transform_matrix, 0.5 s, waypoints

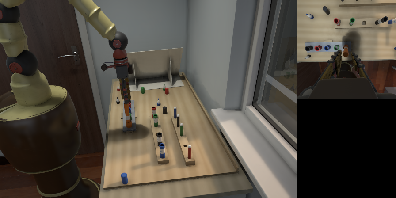R 480 -53 200, 0 0 -100, 0 -100 0, 35. Base. Camera 526 -1025 732, 6 87 -49, 99 -10 -7
matrix: 1.000 0.004 0.003 0.480 0.004 -1.000 0.001 -0.053 0.003 -0.001 -1.000 0.200; gripper: 0.035
base: 0.000 0.000 0.000

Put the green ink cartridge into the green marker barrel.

matrix: 1.000 0.003 -0.001 0.652 0.003 -1.000 0.002 -0.151 -0.001 -0.002 -1.000 0.192
